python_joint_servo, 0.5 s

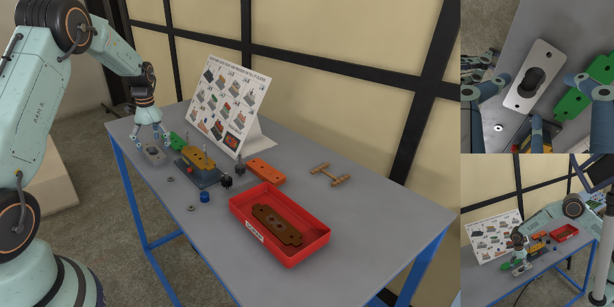R joints -51 39 87 -6 51 48, 351 445 53, 1 1 -100, 99 12 1, 88, tips 0 -52 147, 45 26 147, -45 26 147. Torso joints 307. Base. Camera 201 -495 568, 36 76 -53, 89 -45 -4
arm.servo_j([-0.898, 0.674, 1.510, -0.102, 0.890, 0.839])
arm.gripper.move(0.088)
arm.move_thumb(0.000, -0.052, 0.147)
arm.move_index(0.045, 0.026, 0.147)
arm.move_middle(-0.045, 0.026, 0.147)
torso.move(0.307)
base.move(0.000, 0.000, 0.000)

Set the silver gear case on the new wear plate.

arm.servo_j([-0.893, 0.728, 1.524, -0.108, 0.822, 0.843])
arm.move_thumb(0.000, -0.051, 0.147)
